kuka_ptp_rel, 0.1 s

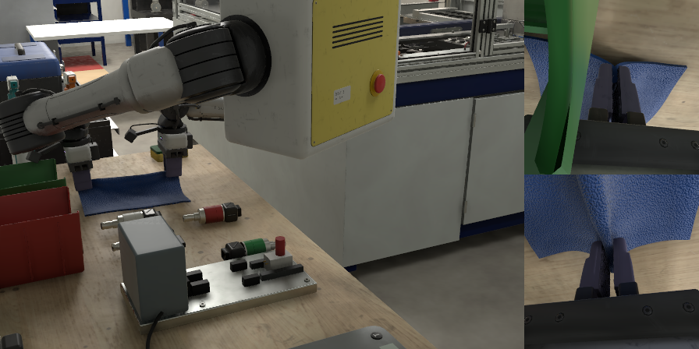R joints 47 25 -63 99 -128 97 0, 487 -85 49, 2 4 -100, 88 -48 0, 9. L joints 69 22 -88 72 76 -78 112, 594 106 47, -3 -4 -100, 88 -48 0, 5. Torso joints 457. Base. Camera -672 941 604, 61 -72 -35, -77 -64 -2

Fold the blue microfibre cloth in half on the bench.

R: PTP_REL {A1 3.42, A2 0.88, A3 -1.62, A4 0.65, A5 3.36, A6 0.08, A7 1.44}
R: GRIP(4.2)
L: PTP_REL {A1 1.60, A2 -0.03, A3 0.61, A4 0.48, A5 1.07, A6 -1.62, A7 0.24}
L: GRIP(0.0)
